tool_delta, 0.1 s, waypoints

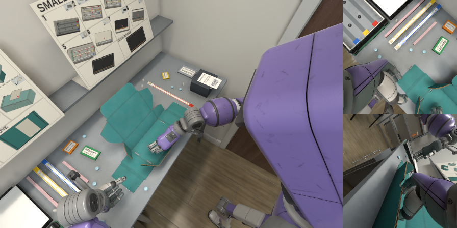R -54 755 340, -48 83 28, -60 -8 -79, 51, tips 8 16 123, 18 80 125, 4 84 125, -13 85 122. L -182 663 141, 48 61 63, 48 -78 39, 44, tips 14 -17 124, 21 -76 125, 4 -76 125, -13 -77 122. Base. Camera 1620, 0 83 56, 100 0 0

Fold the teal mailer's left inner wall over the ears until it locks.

R508495513503502499507t506495501i502503501m500499500r500500500 L504486498496505480499t500499500i500500500m500500500r500501500 B500500500
